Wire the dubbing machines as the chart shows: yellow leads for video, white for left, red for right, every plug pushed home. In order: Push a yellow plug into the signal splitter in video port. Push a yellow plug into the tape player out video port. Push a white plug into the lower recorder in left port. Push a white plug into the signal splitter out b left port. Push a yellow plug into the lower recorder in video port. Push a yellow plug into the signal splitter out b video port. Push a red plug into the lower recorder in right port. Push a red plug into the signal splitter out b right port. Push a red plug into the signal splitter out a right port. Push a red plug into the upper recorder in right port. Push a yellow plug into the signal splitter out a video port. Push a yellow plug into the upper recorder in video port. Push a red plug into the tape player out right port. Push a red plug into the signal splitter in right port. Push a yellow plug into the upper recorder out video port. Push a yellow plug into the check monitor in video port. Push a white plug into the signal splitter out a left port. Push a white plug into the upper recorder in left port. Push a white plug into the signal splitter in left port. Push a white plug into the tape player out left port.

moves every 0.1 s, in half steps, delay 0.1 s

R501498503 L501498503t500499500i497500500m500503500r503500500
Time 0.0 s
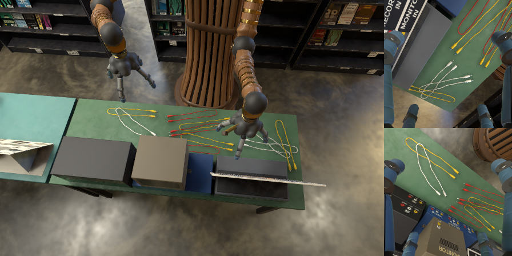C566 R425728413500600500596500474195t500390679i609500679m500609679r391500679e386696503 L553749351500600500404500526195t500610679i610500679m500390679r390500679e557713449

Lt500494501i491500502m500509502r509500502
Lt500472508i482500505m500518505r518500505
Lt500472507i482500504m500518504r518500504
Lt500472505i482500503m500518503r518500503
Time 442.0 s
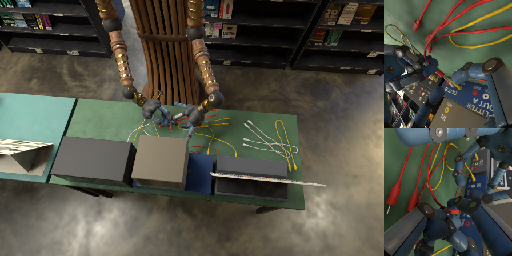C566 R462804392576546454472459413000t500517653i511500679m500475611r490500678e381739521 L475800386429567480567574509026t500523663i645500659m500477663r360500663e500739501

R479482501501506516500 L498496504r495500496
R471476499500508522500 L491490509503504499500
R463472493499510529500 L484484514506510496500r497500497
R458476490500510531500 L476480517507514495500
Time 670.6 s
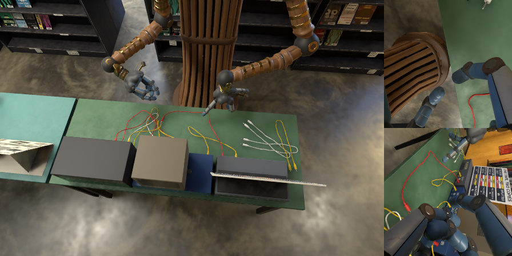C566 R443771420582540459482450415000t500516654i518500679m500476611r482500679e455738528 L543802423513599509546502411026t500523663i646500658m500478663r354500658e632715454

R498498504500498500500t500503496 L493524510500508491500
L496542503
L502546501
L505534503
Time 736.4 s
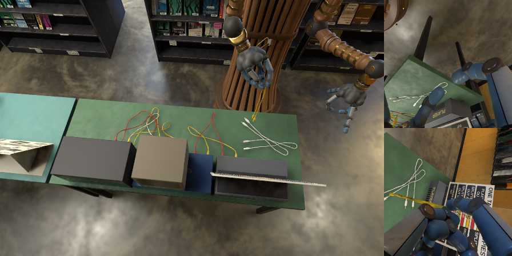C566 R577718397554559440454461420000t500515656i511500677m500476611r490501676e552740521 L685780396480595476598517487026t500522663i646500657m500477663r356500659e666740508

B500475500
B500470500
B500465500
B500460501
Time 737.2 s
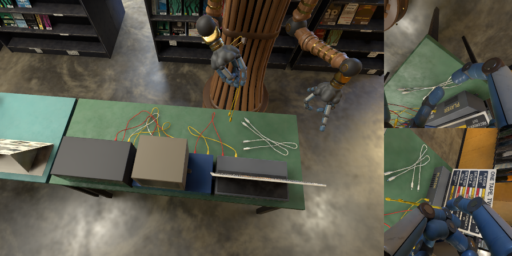C566 R546718400554559440454461420000t500517653i511500677m500476611r490501676e522740523 L655780399480595476598517487026t500522663i646500657m500477663r356500659e636740511

Rt500502500 B500441500
Rt500502500 B500438500
Rt500503498 B500435501
Rt500504495 B500433501
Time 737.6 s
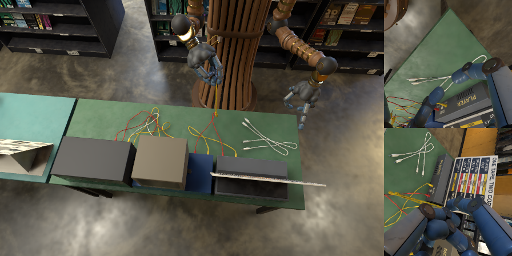C566 R520718402554559440454461420000t500515656i511500677m500476611r490501676e496740526 L629780401480595476598517487026t500522663i646500657m500477663r356500659e610740514

B500432500
Rt500504494 B500432500
B500431500
B500431501
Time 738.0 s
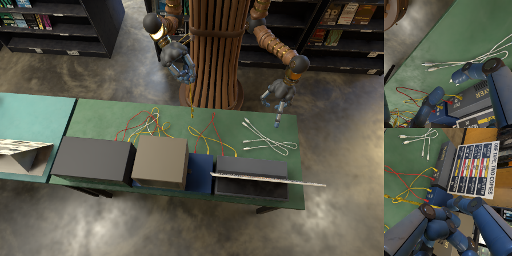C566 R490718405554559440454461420000t500517653i511500677m500476611r490501676e466740528 L599780404480595476598517487026t500522663i646500657m500477663r356500659e581740517

B500432501
Rt500502498 B500433500
Rt500502499 B500434500
B500436500
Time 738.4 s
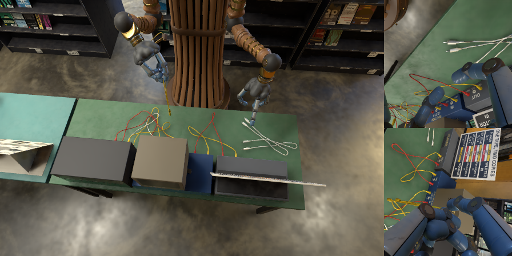C566 R460718407554559440454461420000t500517652i511500677m500476611r490501676e436740531 L569780407480595476598517487026t500522663i646500657m500477663r356500659e550740519

Rt500502499 B500439500
Rt500502499 B500442500
Rt500502500 B500445501
Rt500502500 B500449501
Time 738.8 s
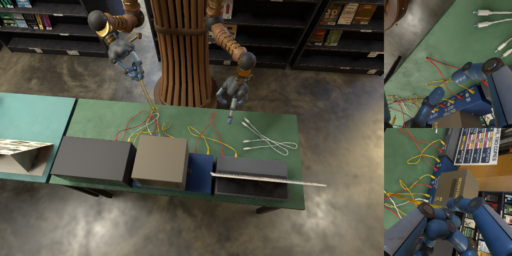C566 R433718410554559440454461420000t500517654i511500677m500475611r490501676e409740533 L542780409481595476598517487026t500522663i646500657m500477663r356500659e523740522

Rt500502498 B500453500
Rt500504495 B500457500
Rt500504494 B500462500
Rt500504495 B500467500
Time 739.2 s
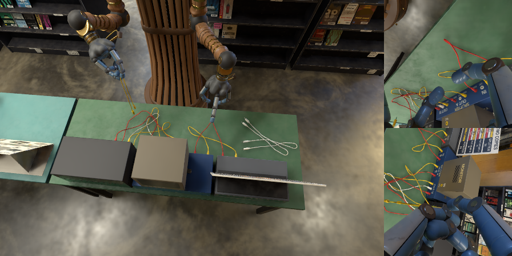C566 R412718412554559440454461420000t500516655i511500677m500476611r490501676e388740535 L521780411481595476598517487026t500522663i646500657m500477663r356500659e502740524

Rt500503496 B500472500
B500478500
B500484500
B500489500
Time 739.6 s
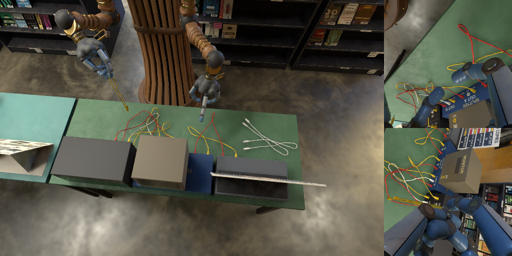C566 R399718413554559440454461420000t500517652i511500677m500476611r490501676e375740536 L508780412481595476598517487026t500522663i646500657m500477663r356500659e489740525

Rt500502499
B502494500
Rt500502499 B507484500
Rt500502499 B512471501
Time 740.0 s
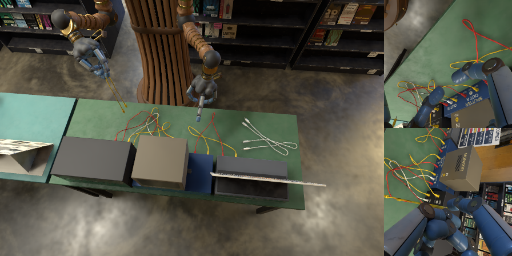C566 R396718413554559440454461420000t500517653i511500677m500476611r490501676e372740536 L505780412480595476598517487026t500522663i646500657m500477663r356500659e486740525

Rt500502500 B517459500
Rt500502500 B520450499
B521447500
Rt500504495 B521448500
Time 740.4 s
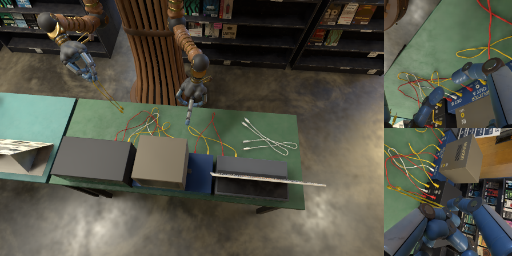C566 R379718407554559440454461420000t500515656i511500677m500476611r490501676e354740531 L488780407480595476598517487026t500522663i646500657m500477663r356500659e469740519

B519454500
Rt500504494 B515463500
B510475500
B505488500
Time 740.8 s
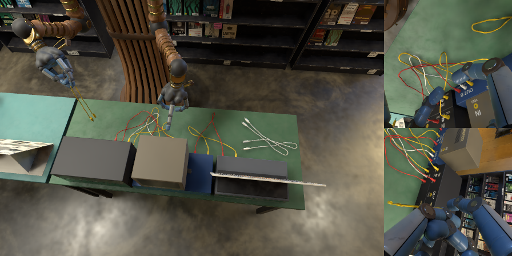C566 R356718401554559440454462420000t500517653i511500677m500476611r490501676e333740525 L466780400481595476598516487026t500522663i646500657m500477663r356500659e447740513

hold
hold
Rt500502499
hold
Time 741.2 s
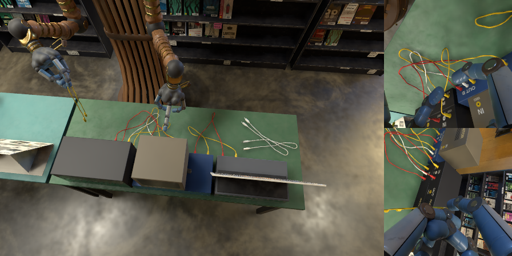C566 R355718400554559440454461420000t500517652i511500677m500476611r490501676e330740524 L464780400480595476598517487026t500522663i646500657m500477663r356500659e444740512

Rt500502499
Rt500502499
Rt500502500
Rt500502500
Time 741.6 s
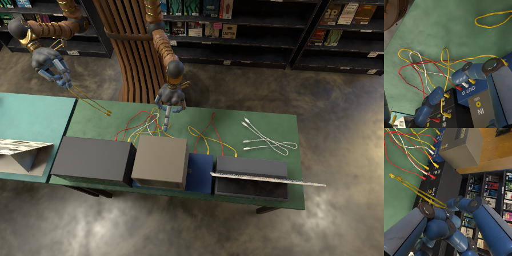C566 R354718400554559440454461420000t500517654i511500677m500475611r490501676e330740523 L463780399480595476598517487026t500522663i646500657m500477663r356500659e444740512

Rt500503498
Rt500504495
hold
Rt500504494
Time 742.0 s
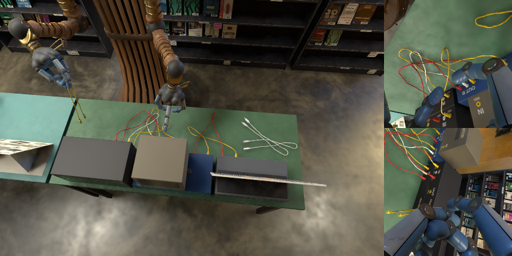C566 R355718400554559440454461420000t500516655i511500677m500476611r490501676e330740523 L464780400480595476598517487026t500522663i646500657m500477663r356500659e444740512

Rt500503496
hold
hold
hold
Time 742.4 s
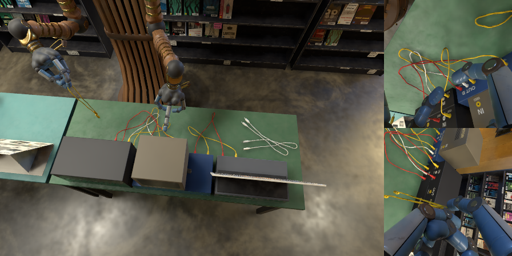C566 R354718400554559440454461420000t500517652i511500677m500476611r490501676e330740523 L463780399480595476598517487026t500522663i646500657m500477663r356500659e444740512

Rt500502498
Rt500502499
hold
Rt500502500
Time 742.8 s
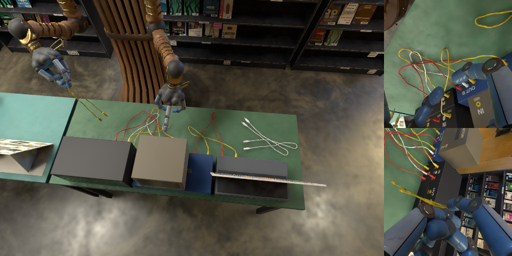C566 R354718400554559440454461420000t500517653i511500677m500476611r490501676e330740523 L464780400480595476598517487026t500522663i646500657m500477663r356500659e444740512

R507506504
R521518508503498499500t500502500
R531530513504496500500t500502498
R537538516504496500500t500504495
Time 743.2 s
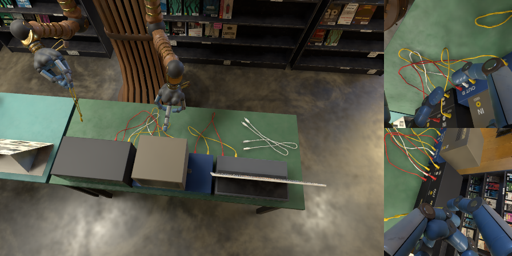C566 R357720400555560441454462419000t500515656i511500677m500476611r490501676e330740525 L463780399480595476598517487026t500522663i646500657m500477663r356500659e444740512

R538546519504494500500
R531552522507492499500t500504495
R516552521508492497500t500503496
R494550517506494496500
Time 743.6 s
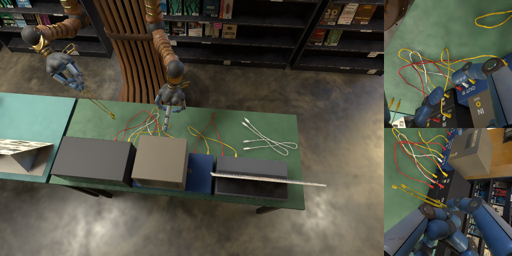C566 R364730404557562447458466416000t500517653i511500677m500476611r490501676e330739532 L464780400480595476598517487026t500522663i646500657m500477663r356500659e444740512

R470540516504496497500
R451528518503496499500
R439518519503498499500t500502499
R436514517502498496500
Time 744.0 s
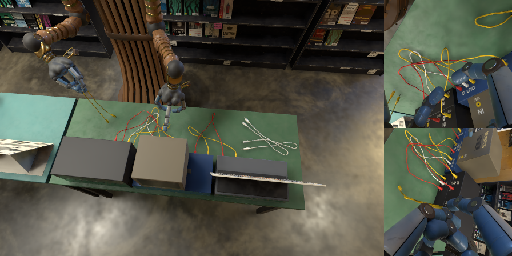C566 R359739408560563451461470413000t500517652i511500677m500476611r490501676e330739536 L464780399480595476598517487026t500522663i646500657m500477663r356500659e444740512

R437514518t500502499
R440516517503498499500t500502499
R442520518503498499500t500502500
R443522516501498498500t500502500
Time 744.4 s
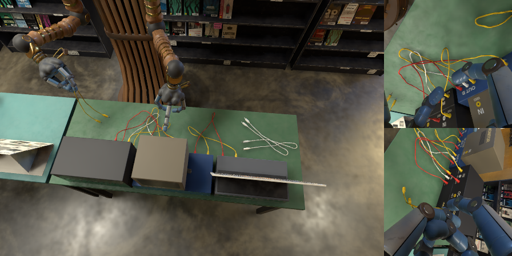C566 R345743411562562452461472412000t500517654i511500677m500475611r490501676e331738537 L463780400480595476598517487026t500522663i646500657m500477663r356500659e444740512

R444526514501498498500t500503498
R445530513502498496500t500504495
R445534513
R446536513501500498500t500504495
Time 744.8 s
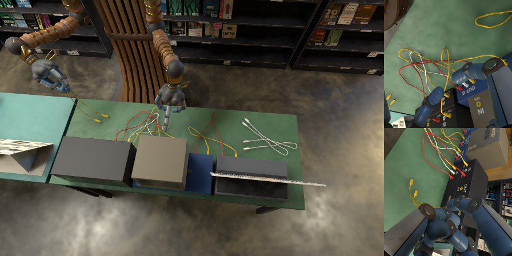C566 R333749414564561454462473411000t500516655i511500677m500476611r490501676e330739536 L463780400480595476598517487026t500522663i646500657m500477663r356500659e444740512

R450538515501498498500t500503496
R450538515502498496500
R450540515
R452540516501498498500
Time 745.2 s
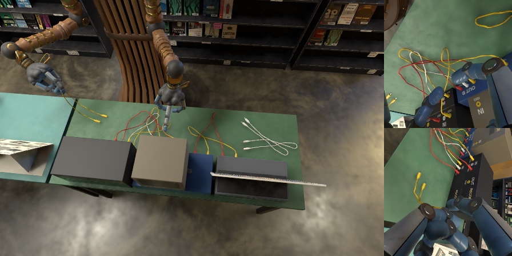C566 R321757417567559455462475411000t500517652i511500677m500476611r490501676e330739534 L463780400480595476598517487026t500522663i646500657m500477663r356500659e444740512

R454542515501498498500t500502498
R455546513503500499500t500502499
R458548513503500499500
R460548513501500498500t500502500
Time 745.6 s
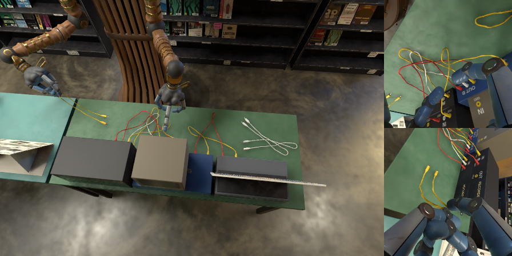C566 R311767420568558456463476410000t500517653i511500677m500476611r490501676e329739530 L463780400480595476598517487026t500522663i646500657m500477663r356500659e444740512

R463548515501500498500
R463548515501500498500t500502500
R465550512501500498500t500503498
R468552511501500498500t500504495
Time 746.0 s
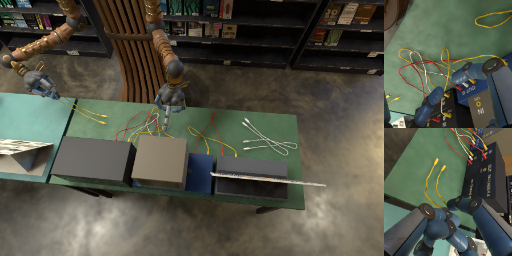C566 R302778422570557456462477410000t500515656i511500677m500476611r490501676e327740526 L463780400480595476598517487026t500522663i646500657m500477663r356500659e444740512

R470552512501498498500
R471554513t500504494
R472554511503500499500t500503496
R473556513503500499500
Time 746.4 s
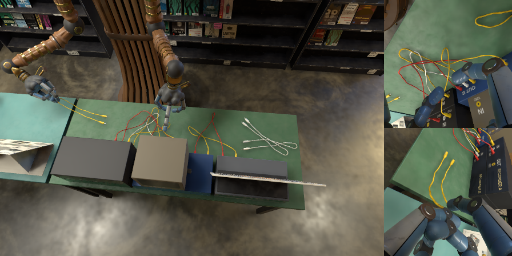C566 R295790425572555457463478410000t500517653i511500677m500476611r490501676e325740519 L463780400480595476598517487026t500522663i646500657m500477663r356500659e444740512

R477554511
R480552508502500501500
R485544508502500501500t500502499
R490532506502498501500
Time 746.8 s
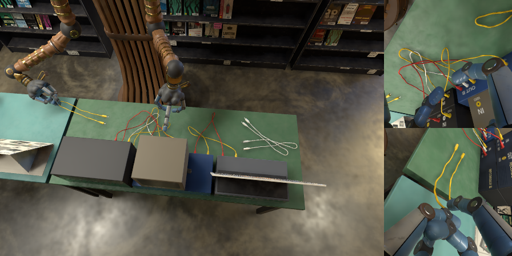C566 R289803427573554458463480410000t500517652i511500677m500476611r490501676e322739512 L463780400481595476598517487026t500522663i646500657m500477663r356500659e444740512

R496520504t500502499
R498508504t500502499
Rt500502500
Rt500502500
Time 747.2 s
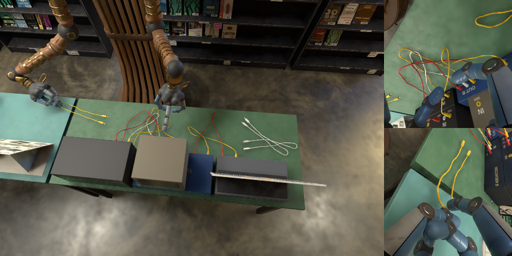C566 R288808427574554459463480409000t500517654i511500677m500475611r490501676e320739509 L463780399481595476598517487026t500522663i646500657m500477663r356500659e444740512

Rt500503498
Rt500504495
hold
R501498498t500504494
hold
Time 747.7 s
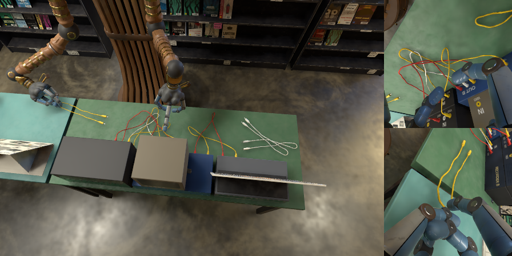C566 R288808427573554459463480409000t500516654i511500677m500476611r490501676e321739509 L463780400481595476598517487026t500522663i646500657m500477663r356500659e444740512

hold
R501498503
Rt500502498
Rt500502499i507500502r500500499
Rr495499501
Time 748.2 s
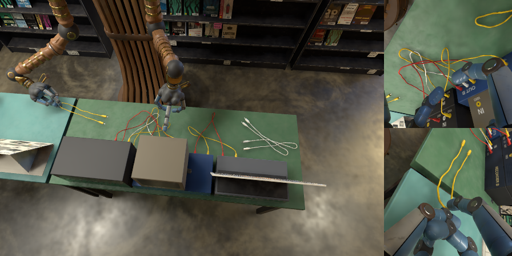C566 R288808427573554459463480409000t500517652i511500677m500476611r490501676e320739509 L463780400481595476598517487026t500522663i646500657m500477663r356500659e444740512

Rt500502499i506500502r494499502
Rt500502499r494500503
Rt500502500r496500502
Rt500502500
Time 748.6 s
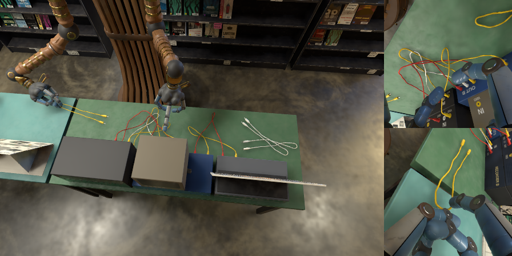C566 R288808427573554459463480409000t500516654i517500679m500475611r484500678e320739509 L463780400481595476598517487026t500522663i646500657m500477663r356500659e444740512

Rt500502498
Rt500504495
Rt500504494
Rt500504495
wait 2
R493490510495506506500 L477500506502490501500
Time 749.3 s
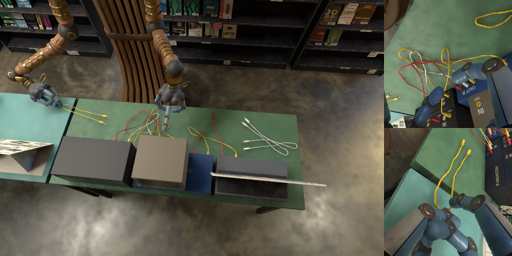C566 R288808427573554459463480409000t500517652i517500679m500476611r483500679e320739509 L463780400481595476598517487026t500522663i646500657m500477663r356500659e444740512

R486480520491514513500 L451500509504480500500
R493458528489516513500t500502498 L435498514507474499500
R504438527487516507500t500502499 L426496514507470499500
R518426522487510500500 L420500512509466500500
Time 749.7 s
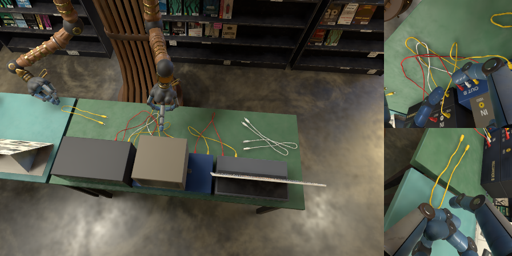C566 R285801431564557449457472414000t500517653i517500679m500476611r483500679e325740520 L452780401484596477598517504026t500522663i646500657m500477663r356500659e441739515

R530422517485500495500t500502499 L419502509509466500500
R543430508484486492500t500502500 L421504505506468501500
R559442498481474493500t500502500 L422504504506468501500
R576454491482470496500t500502498 L422502504508468502500e497500487
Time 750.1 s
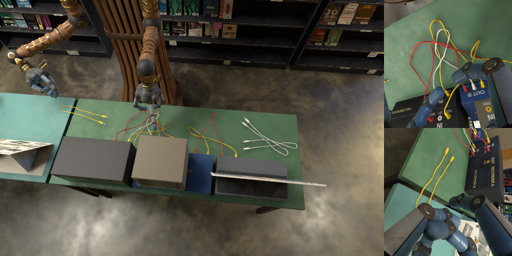C566 R293786433568550446460464416000t500516656i517500679m500476611r483500679e329739531 L434780403490597479594516530026t500522663i646500657m500477663r356500659e439739518

R586462485482470496500t500504495 L421500505508468502500
R589472482485472495500t500504494 L422500508509468500500
R584484484487476496500t500504495 L420502507508468502500
R570492486490482497500t500503496 L420504504508468502500
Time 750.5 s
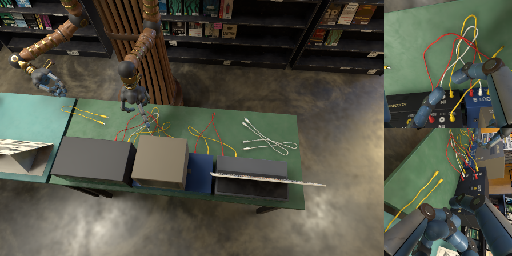C566 R311778430579543456477455414000t500517653i517500679m500476611r483500679e330739533 L417781404495599484583513554026t500522663i646500657m500477663r356500659e440739515

R553496488492488498500 L416504503508468502500
R530496493 L411510500508468502500
L405520502510468503500
Rt500502499 L405528497507470504500
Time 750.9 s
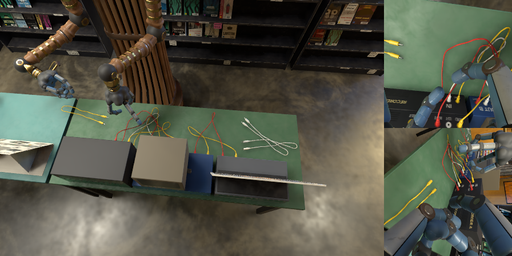C566 R321778428583540460483451415000t500517652i517500679m500476611r483500679e330739535 L397783404499599489566508574026t500522663i646500657m500477663r356500659e446739502

L407534494507470504500
Rt500502499 L408538492509470504500
Rt500502499 L411540489509472504500e496474400
Rt500502500 L419540488506474505500
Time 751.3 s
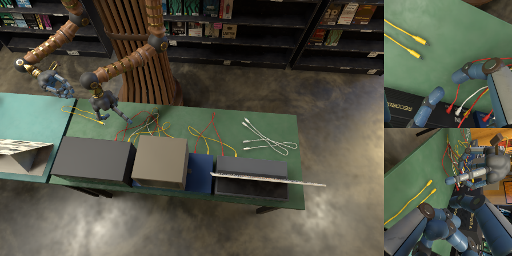C566 R321778428583540460483451415000t500517653i517500679m500476611r483500679e330739535 L376792402502600495547503588026t500522663i646500657m500477663r356500659e450736480

Rt500502500 L428536488506476505500
L441530493504482504500
Rt500504495 L458522495502488505500
L479510498502494505500
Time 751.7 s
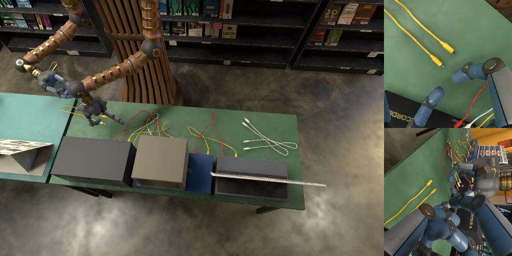C566 R321778428583540460483451415000t500515656i517500679m500476611r483500679e330739535 L362800400502600499531500595026t500522663i646500657m500477663r356500659e444730464

Rt500504494
hold
hold
L502500501
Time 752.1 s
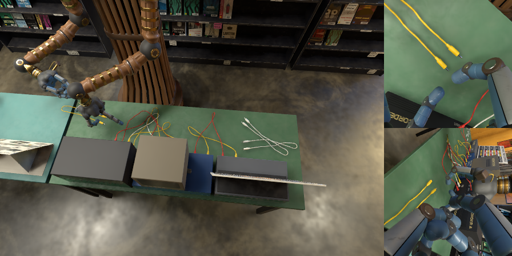C566 R321778428583540460483451415000t500517652i517500679m500476611r483500679e330739535 L360800400500600500530500595026t500522663i646500657m500477663r356500659e443729463

hold
Rt500502498
Rt500502499 L504498500
hold
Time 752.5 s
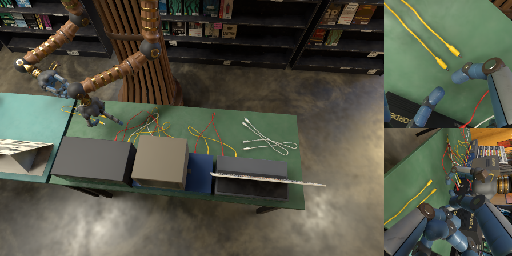C566 R321778428583540460483451415000t500517652i517500679m500476611r483500679e330739535 L360801400500600500530500595026t500522663i646500657m500477663r356500659e443730463

Rt500502500
Rt500502500
Rt500502500
Rt500503498 L499506502
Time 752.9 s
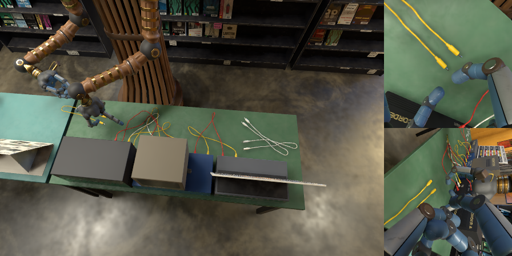C566 R321778428583540460483451415000t500516656i517500679m500476611r483500679e330739535 L360801400500600500530500595026t500522663i646500657m500477663r356500659e443730463

Rt500504495 L496520500500502500500
L492532498500506500500
Rt500504494 L489540499500508500500
L488544501499508502500
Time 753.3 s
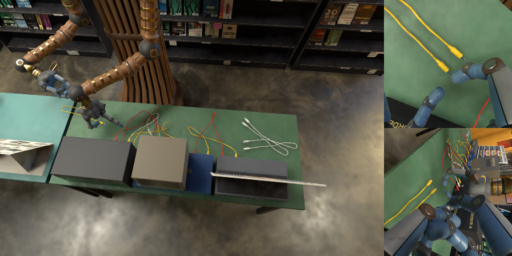C566 R321778428583540460483451415000t500517654i517500679m500476611r483500679e330739535 L358806399500600500533499595026t500522663i646500657m500477663r356500659e442729462

L489544499499508502500
L493540501497508501500
Rt500502498 L497530501
Rt500502499 L499520502499500502500
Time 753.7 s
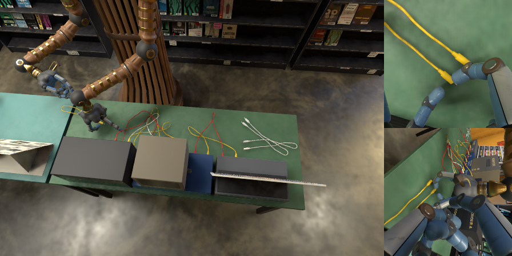C566 R321778428583540460483451415000t500517652i517500679m500476611r483500679e330739535 L356816399501600500538500592026t500522663i646500657m500477663r356500659e439728460

L501508498
Rt500502499 L500504496
Rt500502499 L498506495t500501501
Rt500502500 L497508496
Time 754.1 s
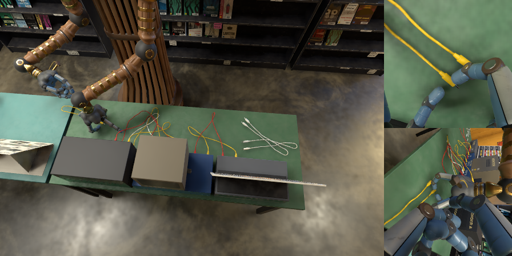C566 R321778428583540460483451415000t500517654i517500679m500476611r483500679e330739535 L356818398500600500538500593025t500522662i646500657m500477663r356500659e438727459

Rt500502500 L500510500
Rt500502498 L503510504t500502502
Rt500504495
Rt500504494
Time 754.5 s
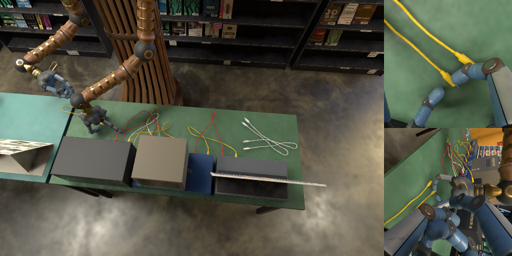C566 R321778428583540460483451415000t500515656i517500679m500476611r483500679e330739535 L355818397500600501538499593024t500521662i646500657m500477663r356500659e437726457

Rt500504495 Lt500503503
Rt500503496 Lt500504503
Lt500496502m500506500r498500498
Lt500496501m500511500
Lt500496501m500505500
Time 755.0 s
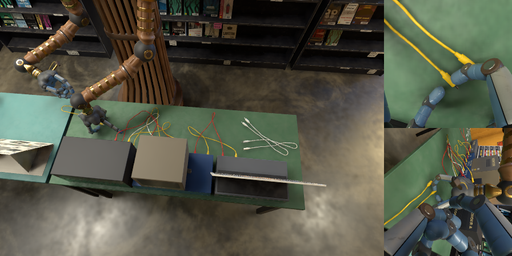C566 R321778428583540460483451415000t500517652i517500679m500476611r483500679e330739535 L355818397500600501538499593019t500518662i646500657m500480663r356500660e437726457

Rt500502499 L502506505t500496501m500506500
Lt500499500i499500501m500502498r498500498
Rt500502499 Lt500497497i496500504m500506496r500500499
Rt500502499 Lt500495496i493500506m500510493r504500503
